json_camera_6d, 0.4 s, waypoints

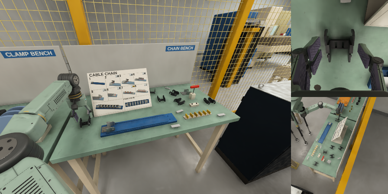R -386 125 664, 0 85 52, 94 -18 29, 69. Base. Head -20 31. Camera 502, 0 -85 -52
{"arm": {"position": [-0.386, 0.125, 0.664], "rotation": [-0.340, -0.490, 0.803, 0.940, -0.176, 0.291], "gripper": 0.069}, "base": [0.000, 0.000, 0.000], "head": [-0.350, 0.548]}

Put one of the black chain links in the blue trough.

{"arm": {"position": [-0.387, 0.139, 0.673], "rotation": [-0.340, -0.491, 0.802, 0.940, -0.176, 0.291], "gripper": 0.069}, "base": [0.000, 0.000, 0.000], "head": [-0.350, 0.548]}
